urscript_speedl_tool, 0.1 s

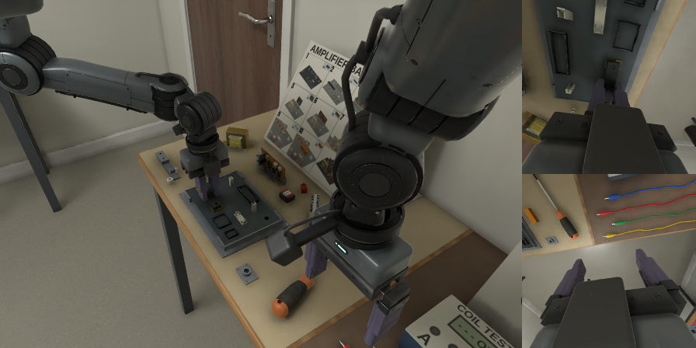R 101 401 259, 0 100 0, 55 0 -84, 94. L -121 590 661, 0 100 0, -85 0 -53, 19. Base. Camera 630, 0 63 78, 100 0 0

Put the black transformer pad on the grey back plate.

speedl(in_tool([0.000, 0.000, 0.000, 0.00, 0.00, 0.00]), a=5) # right
rq_move(0) # right
speedl(in_tool([-0.005, 0.003, 0.015, 0.00, 0.00, 0.00]), a=5) # left
rq_move(212) # left
set_base([0.000, 0.000, 0.00])
